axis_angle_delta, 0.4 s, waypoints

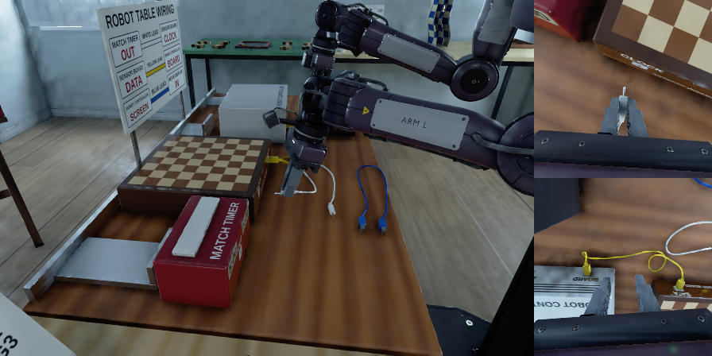R 471 -335 933, 20 4 -98, -20 98 0, 34. L 504 -9 830, 29 9 -95, 31 -95 0, 11. Base. Camera 459 613 1216, 12 -86 -50, -99 -14 -1

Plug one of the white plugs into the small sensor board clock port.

right position: 0.0 0.0 0.0
left position: 2.1 -0.1 -0.3; rotation: 0.02 0.00 -1.00 13.7; gripper: 0.0
base: 0.0 0.0 0.0
